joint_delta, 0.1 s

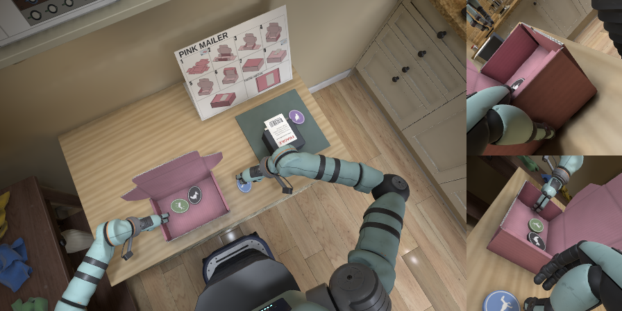R joints 35 64 -41 117 100 -68 -1, 395 -181 995, -1 0 -100, 37 93 0, 19, tips 13 25 104, 18 55 105, 3 58 105. L joints 44 54 -62 92 -96 58 104, 418 169 887, 0 -2 -100, -2 100 -2, 5, tips 13 -46 103, 17 -63 105, 4 -65 105. Torso joints 351. Base. Camera 262 -54 1940, 24 -12 -96, -45 -89 0

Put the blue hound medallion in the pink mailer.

R500500501499500500500492t500504500i500495500m500495500 L498499501498504499495495t503487494i500505499m500502500
